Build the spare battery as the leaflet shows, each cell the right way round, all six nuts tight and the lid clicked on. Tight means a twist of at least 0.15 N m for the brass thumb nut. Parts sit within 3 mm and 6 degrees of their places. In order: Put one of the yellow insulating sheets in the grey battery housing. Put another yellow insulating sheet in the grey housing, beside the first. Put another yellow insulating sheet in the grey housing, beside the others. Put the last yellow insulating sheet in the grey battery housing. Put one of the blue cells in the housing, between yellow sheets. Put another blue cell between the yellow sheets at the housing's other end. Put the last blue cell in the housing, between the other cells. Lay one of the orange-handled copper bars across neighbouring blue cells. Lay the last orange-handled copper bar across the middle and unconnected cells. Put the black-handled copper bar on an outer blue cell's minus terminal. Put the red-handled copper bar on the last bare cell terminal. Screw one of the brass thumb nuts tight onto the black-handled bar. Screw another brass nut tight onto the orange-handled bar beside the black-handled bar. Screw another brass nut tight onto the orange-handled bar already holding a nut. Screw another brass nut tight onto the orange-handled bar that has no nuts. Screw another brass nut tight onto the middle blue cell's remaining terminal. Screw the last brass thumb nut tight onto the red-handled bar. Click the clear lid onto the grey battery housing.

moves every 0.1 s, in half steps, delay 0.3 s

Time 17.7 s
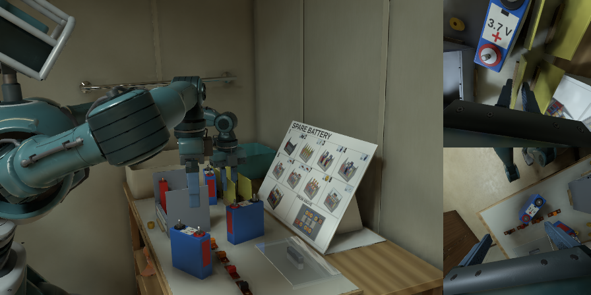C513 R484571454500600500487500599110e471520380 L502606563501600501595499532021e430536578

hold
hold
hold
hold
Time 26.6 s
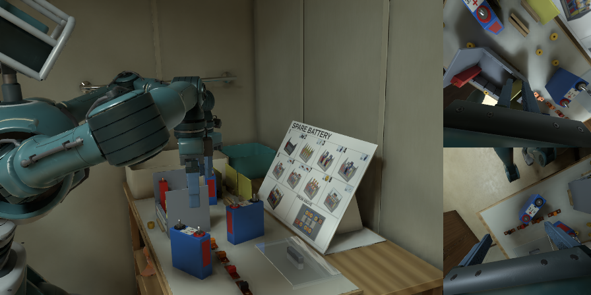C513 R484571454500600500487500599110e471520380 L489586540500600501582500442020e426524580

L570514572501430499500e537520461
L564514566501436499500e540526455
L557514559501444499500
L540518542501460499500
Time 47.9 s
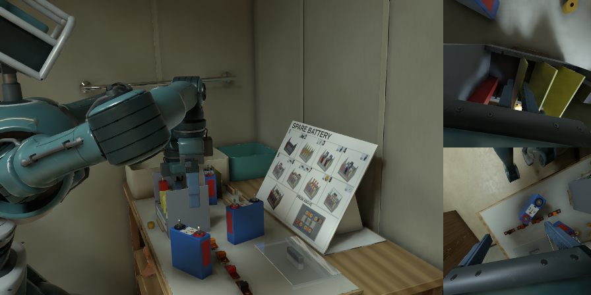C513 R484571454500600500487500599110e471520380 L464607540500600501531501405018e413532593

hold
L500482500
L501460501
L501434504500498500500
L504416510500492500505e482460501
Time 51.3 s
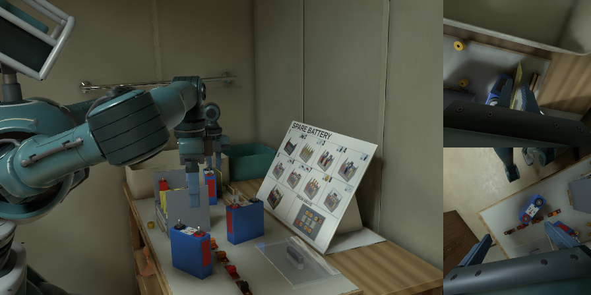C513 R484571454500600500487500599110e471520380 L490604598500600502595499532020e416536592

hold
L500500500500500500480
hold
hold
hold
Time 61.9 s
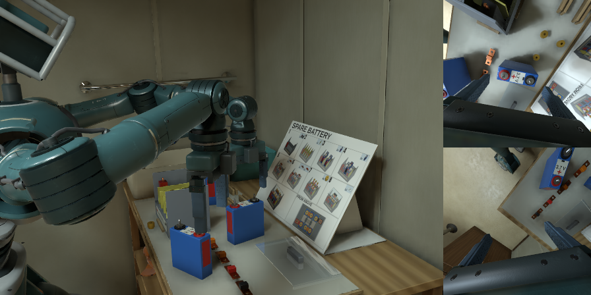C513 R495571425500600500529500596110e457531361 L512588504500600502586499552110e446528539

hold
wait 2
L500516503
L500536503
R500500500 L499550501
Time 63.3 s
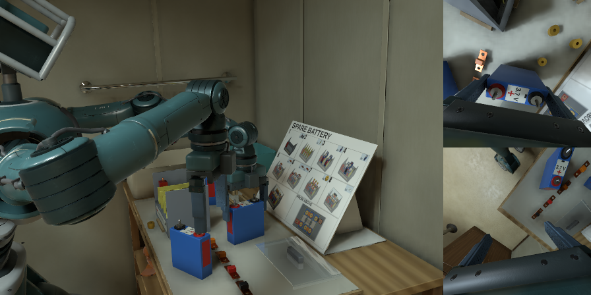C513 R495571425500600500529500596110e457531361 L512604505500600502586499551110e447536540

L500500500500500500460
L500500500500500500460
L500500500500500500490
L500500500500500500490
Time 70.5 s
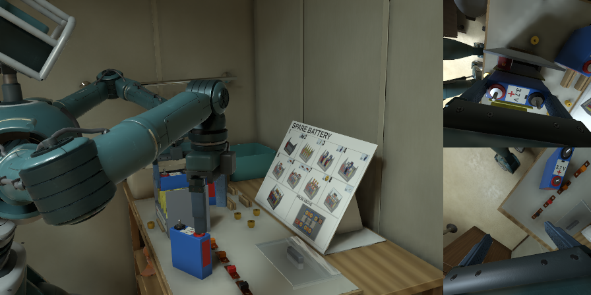C513 R495571425500600500529500596110e457531361 L462595545500600502595499533100e407521593

L500516500
L500522500
L500524500
L499524499
L500520500
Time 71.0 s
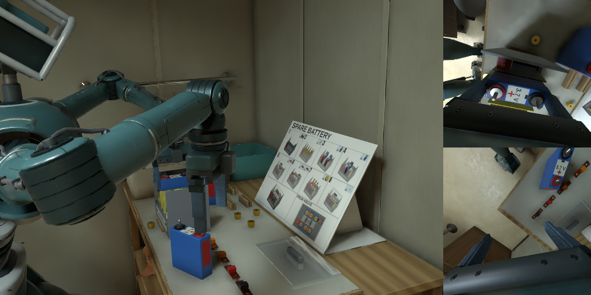C513 R495571425500600500529500596110e457531361 L462598545500600502595499533100e408523593

hold
L500498500
hold
hold
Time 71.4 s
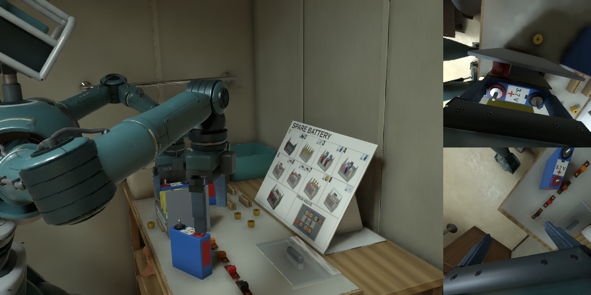C513 R495571425500600500529500596110e457531361 L462604545500600502595499532100e409525593

L500500500500500500514
hold
hold
hold
hold
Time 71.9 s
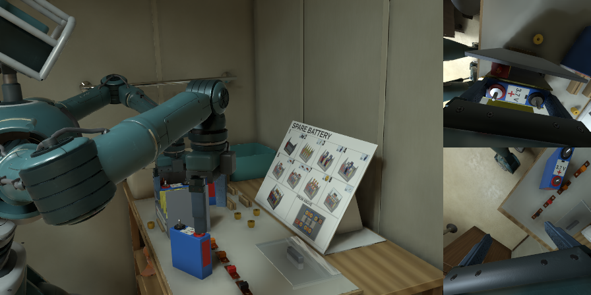C513 R495571425500600500529500596110e457531361 L462603545500600502595499533106e410525593

hold
L499484501
L500464500e492476497
L501438501500498500500
L504420507500492500500
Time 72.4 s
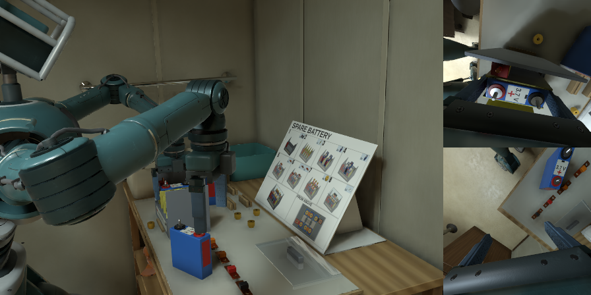C513 R495571425500600500529500596110e457531361 L462602545500600502595499533110e409525593

L519422529500470500500
L535438550500446500500
L547470566500426500500e497488497
L554496578500412500500e509496494
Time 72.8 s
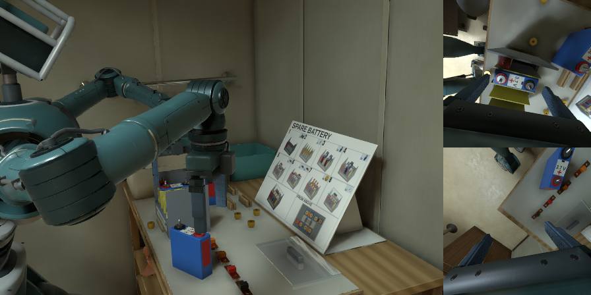C513 R495571425500600500529500596110e457531361 L463589547500600502592499538110e406519593

L557510581500408500500e516504493
L557514581500408500500e524510490
L553514577501414499500e524512490
L546512570501424499500e524512490
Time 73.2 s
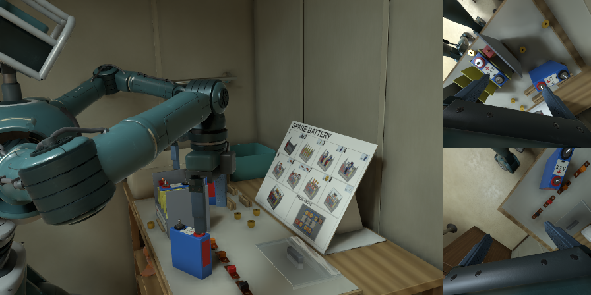C513 R495571425500600500529500596110e457531361 L475583564500600501547499588110e406517592

L531518546501450499500e518512493
L515522521501476499500
L506516509500490500500
L503506503500496500500
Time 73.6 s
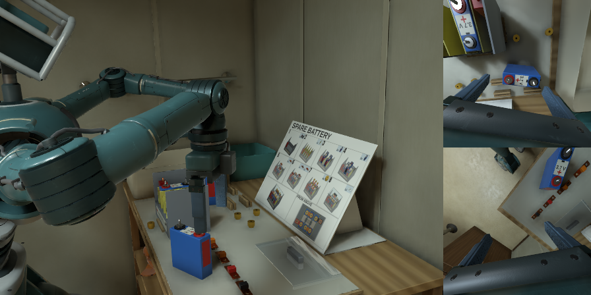C513 R495571425500600500529500596110e457531361 L485586579500600501494499600110e411520590

hold
L500502500
hold
hold
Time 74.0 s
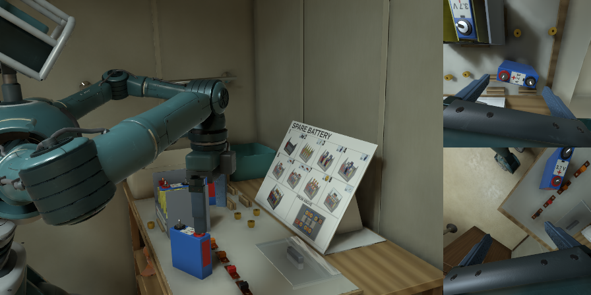C513 R495571425500600500529500596110e457531361 L486588580500600501489499599110e412521590

hold
L500518500
L500536500
L499550501
L499554501
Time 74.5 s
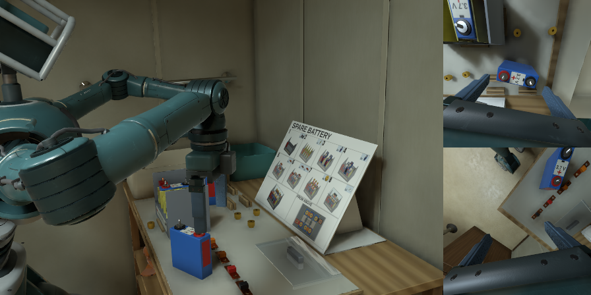C513 R495571425500600500529500596110e457531361 L486589580500600501489499599110e412521590

L500550500e510516499
L500540500
L500522500
L500508500501500501500
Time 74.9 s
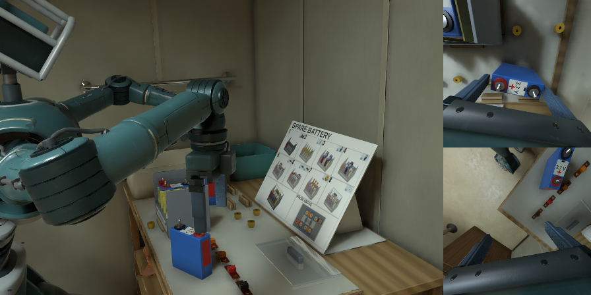C513 R495571425500600500529500596110e457531361 L486600580500600501489499599110e413526591

hold
L500500500500500500460
L500500500500500500460
L500500500500500500460
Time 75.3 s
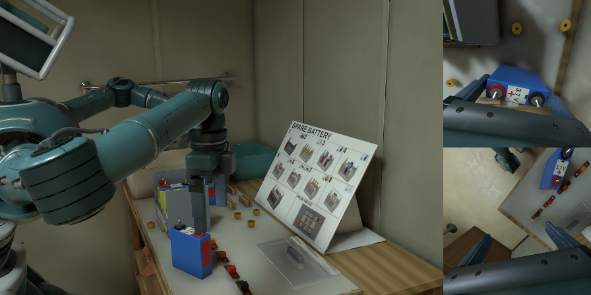C513 R495571425500600500529500596110e457531361 L486604580500600502489498599110e415527590

L500500500500500500460
L500500500500500500490
L500500500500500500490
L500500500500500500490
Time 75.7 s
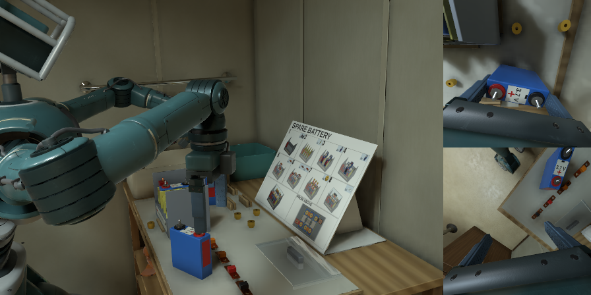C513 R495571425500600500529500596110e457531361 L486604580500600502489498599100e415528591

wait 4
L500482500
L500460497
L500424492500506497500
L497398483501512499500e484456496
L492392469500522500500e486450491
L486400452500534500500e486456491
L481416438500546500500e487462490
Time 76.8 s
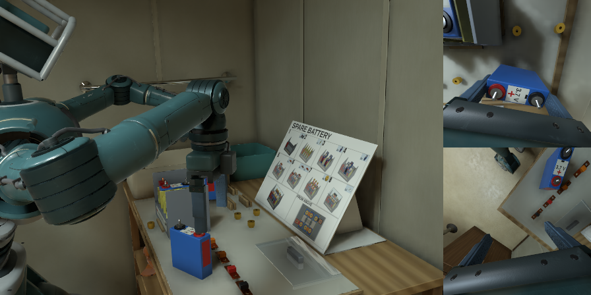C513 R495571425500600500529500596110e457531361 L485594579500600502492498600100e412522590

L476428423499554499500e492466489
L473444412499562499500e496472487
L472458405500568500500e504478484
L470468401500572500500e512482483
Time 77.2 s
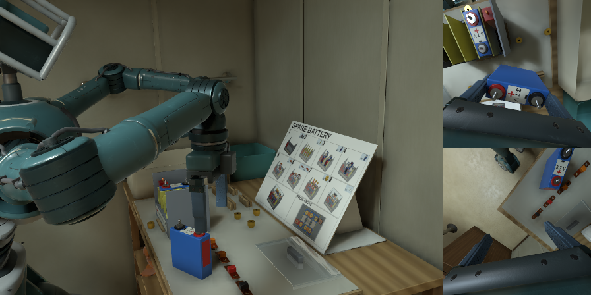C513 R495571425500600500529500596110e457531361 L482576570500600502516498599100e410515589

L467474401500572500500e514484480
L467476401499570501500e520484475
L469482405499568501500e524488473
L475516426500552500500e526502481
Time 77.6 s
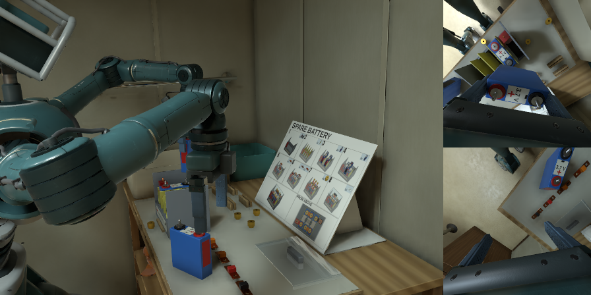C513 R495571425500600500529500596110e457531361 L475567546500600503568498573100e411509585

L484552452500532500500e524516490
L493554479500516500500e517518497
L497536494e508514500
L499518501e504508501
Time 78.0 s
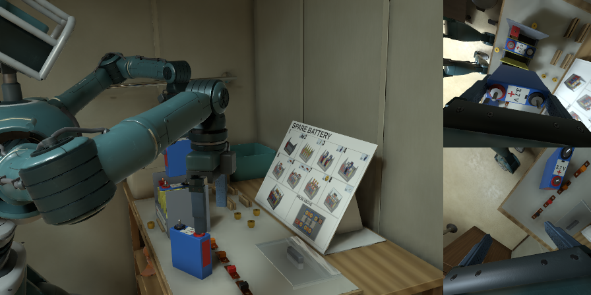C513 R495571425500600500529500596110e457531361 L469568528500600503593499537100e417509581

L499506501e501502501
L500498500
hold
L500496500
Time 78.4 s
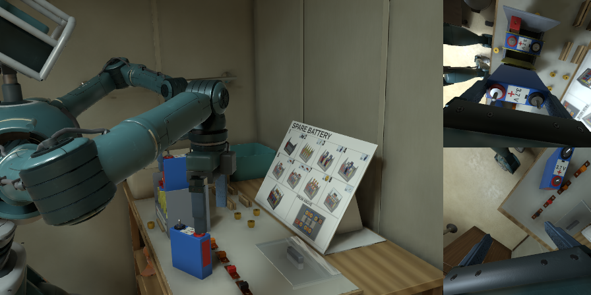C513 R495570425500600500529500596110e457531361 L469576527501600503595499532100e418512581

hold
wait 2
L499500501490500498500
L499506504483500494500
L497506506487500496500
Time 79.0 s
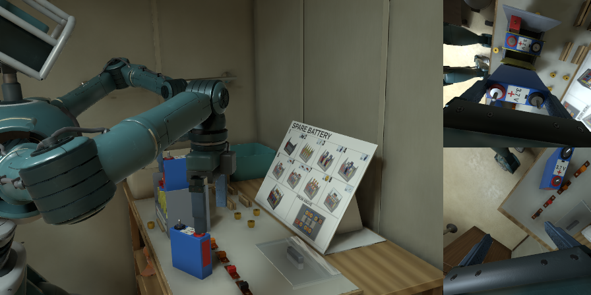C513 R495571425500600500529500596110e457531361 L469577527501600503595499532100e418512581

L499502501
L500502497
L500502500
L497500506
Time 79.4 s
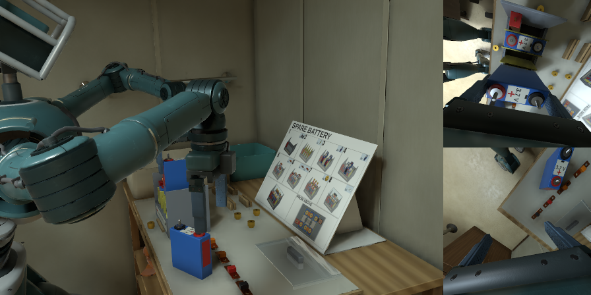C513 R495571425500600500529500596110e457531361 L468579527503600494595499532100e415515585

L497496508
L497498506
L499502499503500500500
L500504494508500503500
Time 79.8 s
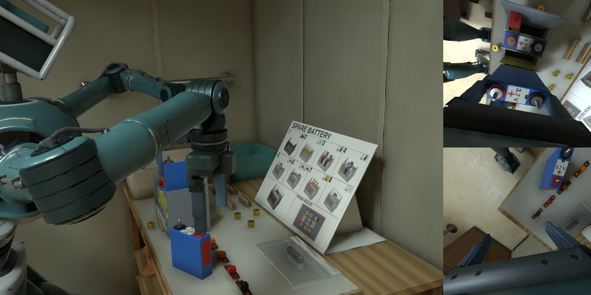C513 R495571425500600500529500596110e457531361 L468580528503600494595499532100e415516586

L502504493511500506500
L503502494
L500498497503500500500
hold
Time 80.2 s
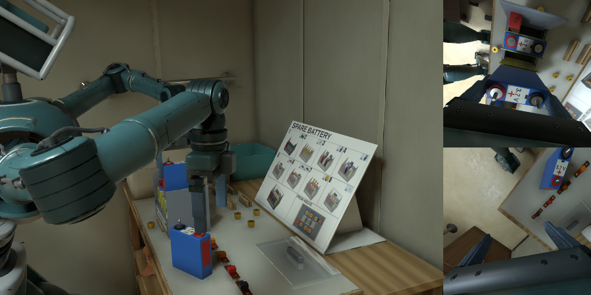C513 R495571425500600500529500596110e457531361 L468581527501600499595500532100e418515583

hold
L500508497501500501500e504498493
L501524496504500501500e511502489
L500532497503500503500e514510492
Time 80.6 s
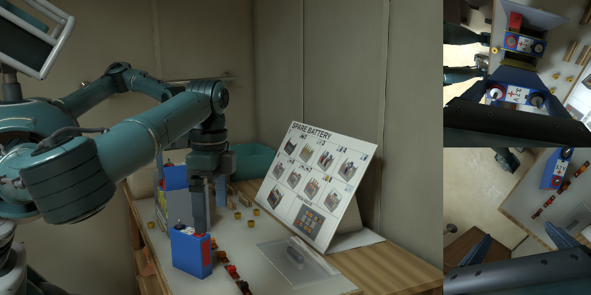C513 R495571425500600500529500596110e457531361 L468582527501600500595499532100e418515583

L500532500500500503500e511518500
L500526500499500504500e510516499
L500518500497500506500e509510497
L499510499
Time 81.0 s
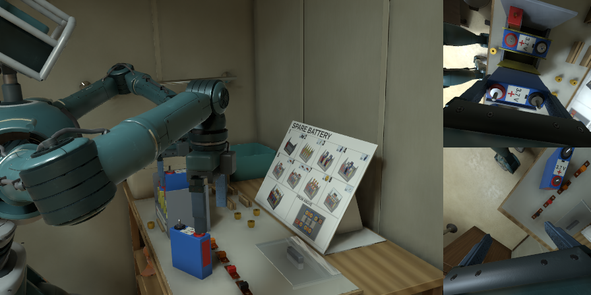C513 R495571425500600500529500596110e457531361 L469589527499600502595501532100e421517581

L500504500
L504500501
L508496503
L504498501501500499500
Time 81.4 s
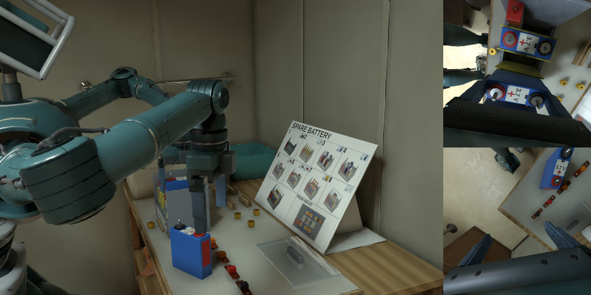C513 R495571425500600500529500596110e457531361 L469593527496600501595503532100e422519581

L499500499501500496500
L496502499503500494500
L494502497503500494500
L494500497
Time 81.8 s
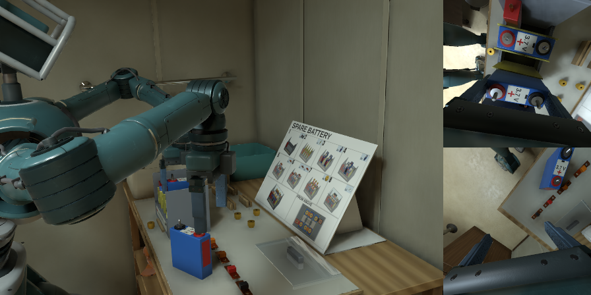C513 R495571425500600500529500596110e457531361 L469594527497600501595502532100e423520581

hold
hold
hold
L500506500
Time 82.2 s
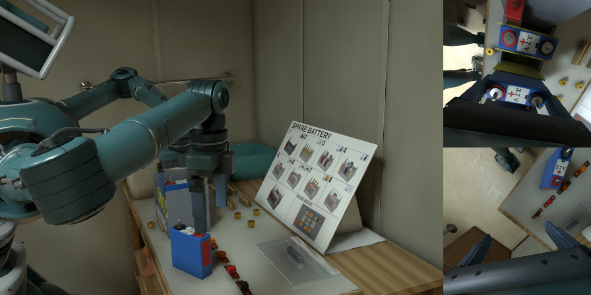C513 R495571425500600500529500596110e457531361 L469595527500600503595499532100e422519581

L500518500
L500524500
L500524500
L497524500
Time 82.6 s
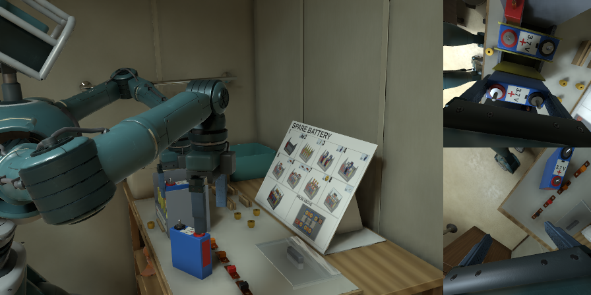C513 R495571425500600500529500596110e457531361 L469597527500600503595499532100e423521581

L497520500e504508499
L499508499e503500497
Le501496496
L500496500
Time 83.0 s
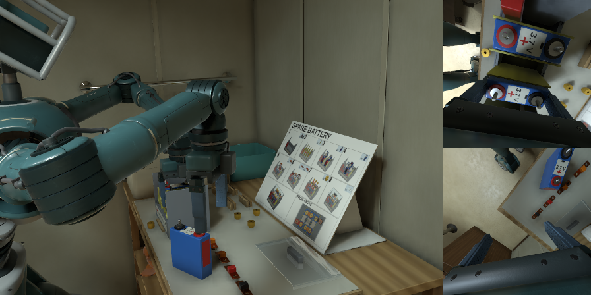C513 R495571425500600500529500596110e457531361 L469603527500600502595499532100e424524581

hold
L500500500499500501514
hold
L500500500500500500500
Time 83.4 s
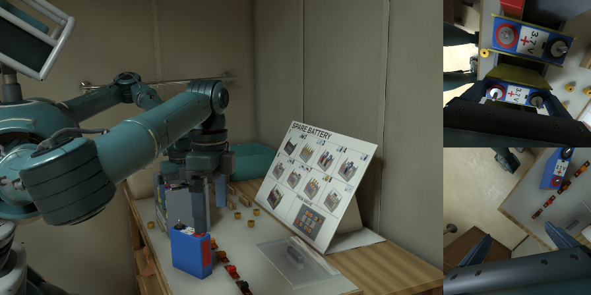C513 R495571425500600500529500596110e457531361 L469604527500600503595499532100e424523581

hold
hold
hold
R503490492500504500500 L500486500
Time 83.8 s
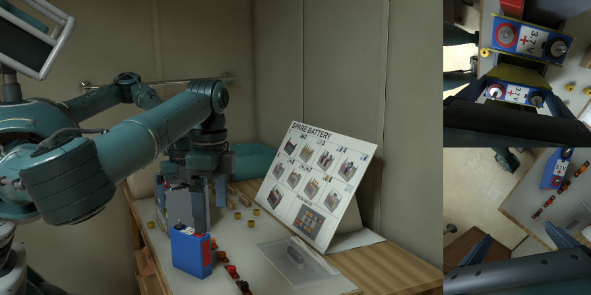C513 R495571425500600500529500596110e457531361 L469604527500600502595499532110e424523581

R507482482500508500500 L500466500
R515490458500516500500 L500438497
R525502434500526500500 L500420492500504500500e487464496
R529508424500532500500 L506420469500516500500e500460480
R528510425500530500500 L511430445500528500500e519468462
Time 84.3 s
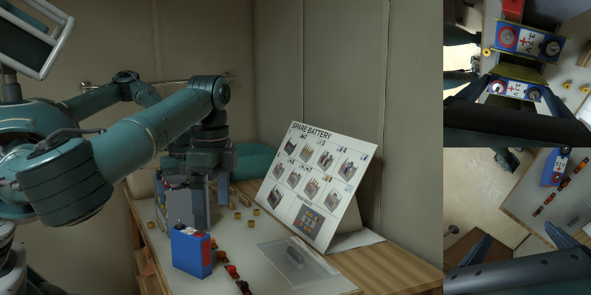C513 R497568420500600500535500594110e455532359 L469596527500600502595499532110e422520581

R522508442499522499500 L514458422500540500500e536484448
R513506462499516499500 L515484407499548501500e547498437
R507502482 L514498403499550501500e552506430
R503500494 L514502403500548500500e549510427
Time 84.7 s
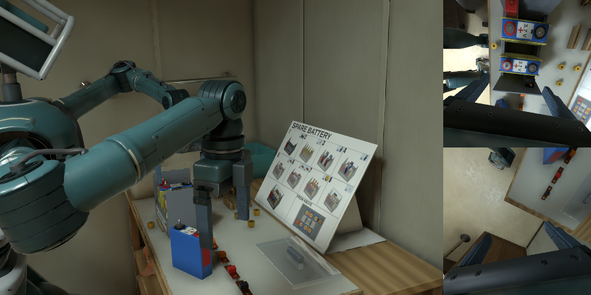C513 R502570405500600500554500584110e450537355 L471582515501600503599499513110e426514574

L515502401499550499500e545512423
L517502403499550499500e539514420
L517502403499548499500e535514416
L515504404499548499500e529518416
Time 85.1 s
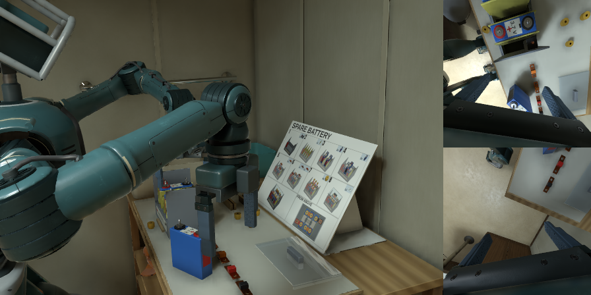C513 R503571402500600500557500582110e449538354 L474582493500600502597501474110e437516557

L514516411499546499500e524524421
L512528427499538499500
L508532456500522500500
L503528483500508500500
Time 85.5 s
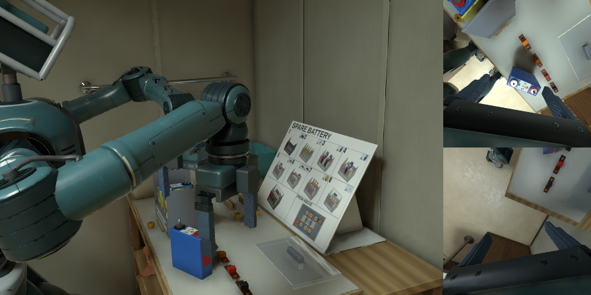C513 R503571402500600500557500582110e449538354 L477583472501600503581501441110e444520539

L501520496
L500510500499500499500
hold
hold
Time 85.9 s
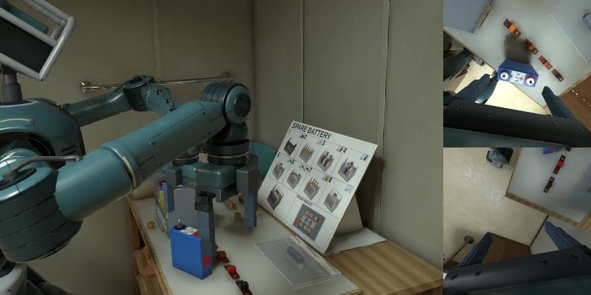C513 R503571402500600500557500582110e449538354 L478589466500600503574502432110e446524533

hold
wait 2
L500518500
L501536499
L501548499
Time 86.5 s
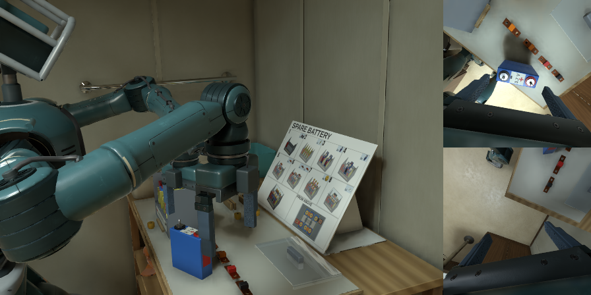C513 R503571402500600500557500582110e449538354 L478590466501600502574501433110e446524533

L500554500e506524497
L500552500e504520496
L500540500500498500500e503516497
L500522500
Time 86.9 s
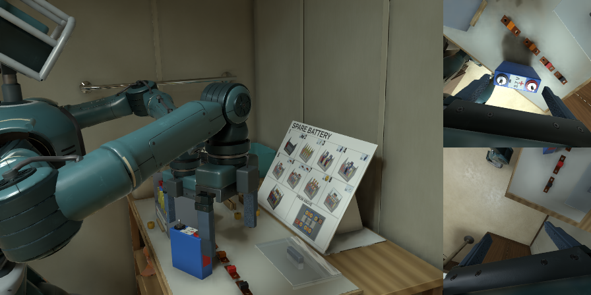C513 R503571402500600500557500582110e449538354 L478598466501600502574501433110e447529533

hold
hold
L500500500500500500460
L500500500500500500460
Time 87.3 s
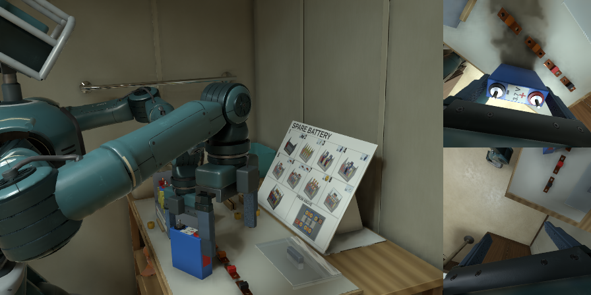C513 R503571402500600500557500582110e449538354 L478605466501600502574501433110e447532532

L500500500500500500460
L500500500500500500490
L500500500500500500490
L500500500500500500490
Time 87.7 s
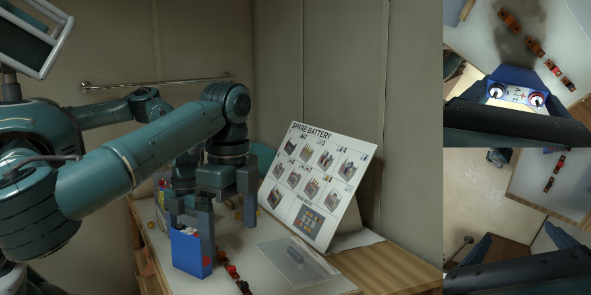C513 R503571402500600500557500582110e449538354 L478605466501600502574501433100e447532532

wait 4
L500484500
L501462501
L503432506499498499500
L498408513499494499500e487448518
L495398527500488500500e483442528
L492404538500484500500e480446537
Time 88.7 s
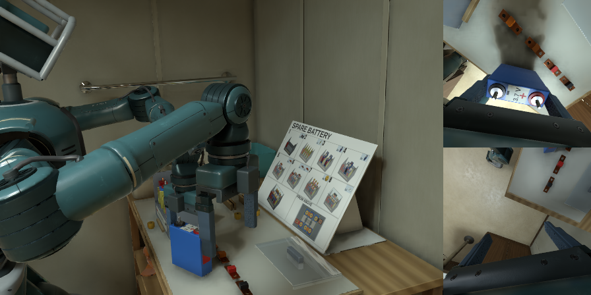C513 R503571402500600500557500582110e449538354 L478600466501600502574501433100e447529533

L491414554500478500500e477452548
L489424566500472500500e472456558
L486436578500466500500e467462569
L483448586500462500500e461468574
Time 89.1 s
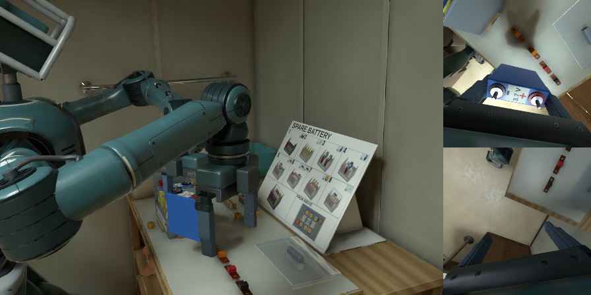C513 R503571402500600500557500582110e449538354 L477580473501600502581501441100e442517542

L483458592500460500500e457474576
L483466595500458500500e454478576
L480470595500458500500e451484573
L482472596501458501500e447486569
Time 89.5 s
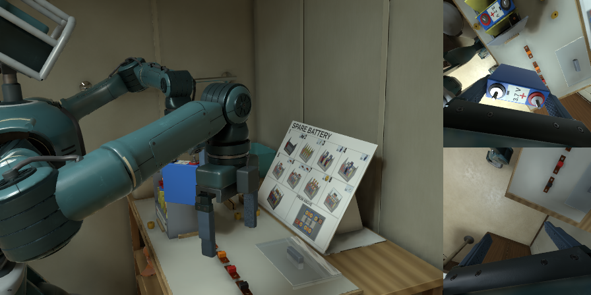C513 R503571402500600500557500582110e449538354 L474568491501600502594500465100e434510558

L482474596501458501500e444490563
L482478596500458500500e443494562
L483498595500458500500e444504560
L485520587501462501500e451514553
